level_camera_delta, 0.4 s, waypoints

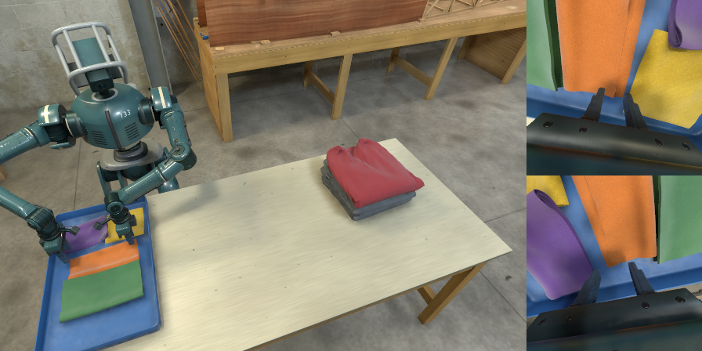R -754 1070 659, 1 100 -4, 33 -4 -94, 50. L -542 1096 750, 2 100 -5, -33 6 94, 34. Base. Camera 1938, 0 70 71, 100 0 0

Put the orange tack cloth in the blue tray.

R500500500 L500488501500500500500 B500500500
